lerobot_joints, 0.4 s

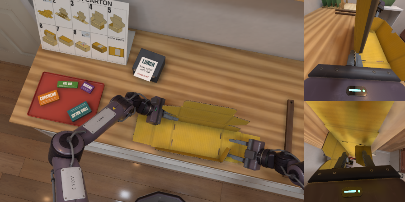R joints 59 64 -93 94 -25 25 21, 484 -172 939, 19 77 -61, -95 0 -30, 50. L joints 66 34 -108 59 -11 52 -132, 565 75 926, 0 -90 -43, -100 0 0, 2. Torso joints 855. Base. Camera 258 108 2023, 31 7 -95, 21 -98 0
{"right_j1.pos": 58.7, "right_j2.pos": 64.1, "right_j3.pos": -93.2, "right_j4.pos": 93.6, "right_j5.pos": -24.9, "right_j6.pos": 25.4, "right_j7.pos": 20.6, "right_grip.pos": 45, "left_j1.pos": 66.2, "left_j2.pos": 34.2, "left_j3.pos": -107.6, "left_j4.pos": 58.7, "left_j5.pos": -11.2, "left_j6.pos": 51.8, "left_j7.pos": -132.3, "left_grip.pos": 2, "t1.pos": 855.0, "forward.pos": 0.0, "left.pos": 0.0, "turn_left.pos": 0.0}

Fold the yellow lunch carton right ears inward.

{"right_j1.pos": 59.3, "right_j2.pos": 59.8, "right_j3.pos": -94.4, "right_j4.pos": 97.0, "right_j5.pos": -23.4, "right_j6.pos": 19.2, "right_j7.pos": 25.3, "right_grip.pos": 45, "left_j1.pos": 66.5, "left_j2.pos": 34.1, "left_j3.pos": -107.9, "left_j4.pos": 58.9, "left_j5.pos": -11.3, "left_j6.pos": 51.6, "left_j7.pos": -132.5, "left_grip.pos": 0, "t1.pos": 855.1, "forward.pos": 0.0, "left.pos": 0.0, "turn_left.pos": 0.0}
